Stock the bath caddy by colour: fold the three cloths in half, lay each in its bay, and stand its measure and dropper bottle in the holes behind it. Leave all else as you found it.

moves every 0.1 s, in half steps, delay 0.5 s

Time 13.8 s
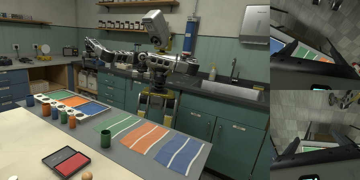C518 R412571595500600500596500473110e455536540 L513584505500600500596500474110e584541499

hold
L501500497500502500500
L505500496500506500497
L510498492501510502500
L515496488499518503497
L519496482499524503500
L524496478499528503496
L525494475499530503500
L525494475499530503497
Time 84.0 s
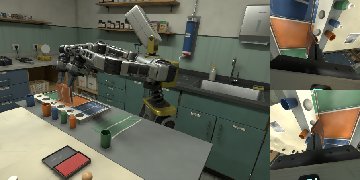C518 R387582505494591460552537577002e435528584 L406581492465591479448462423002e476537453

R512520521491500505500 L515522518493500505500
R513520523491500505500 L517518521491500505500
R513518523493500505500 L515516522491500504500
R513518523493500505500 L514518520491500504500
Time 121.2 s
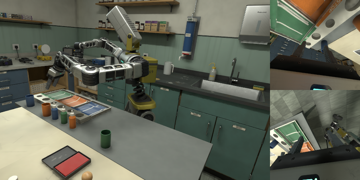C518 R393582582501598482568512572087e430523654 L369588504456590503488498401060e448553456

R523492526506504498505 L443528479500486511500
R522492524505506496500 L452536486501492508500
R519492523505504496504 L460542492500496504505
R516494520506504498500 L471548496
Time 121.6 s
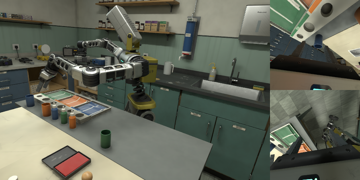C518 R399580589503599487571507570100e434524659 L358590495448586501499500400064e447553459

R514496514 L477548502501500502497
R510496509502502499500 L485538501
R507498506 L492524501
L496510501498500501500
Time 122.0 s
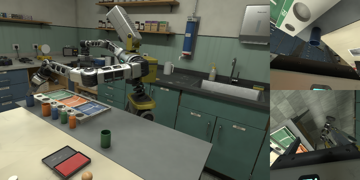C518 R404578594505599491574503567109e438527662 L346597490443582496507500400065e444556466

hold
hold
hold
hold
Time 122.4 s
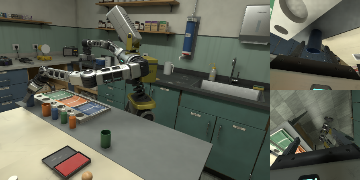C518 R406577597505600493575501566109e439528663 L342606490443582496507501400066e443560471

hold
L499500503500500500495
hold
L499500503500500500495
hold
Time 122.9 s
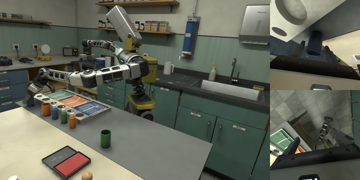C518 R407577597505600493575501566109e439528663 L342606490443582496507500400066e442560471

L500500500500500500495
hold
L500500500500500500495
hold
L500500500500500500495
